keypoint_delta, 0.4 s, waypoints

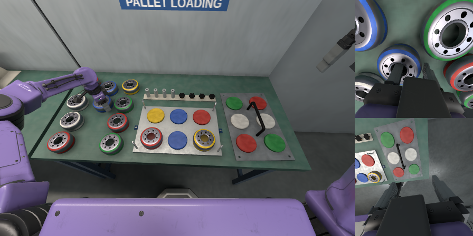R 490 264 355, 0 100 0, 100 0 0, 94. L -407 620 480, 0 100 0, 64 0 -77, 52. Base. Head 0 57. Camera 647, 0 84 54, 100 0 0

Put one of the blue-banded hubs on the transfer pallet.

R500500500 L500499500485500518515500481 B500500500
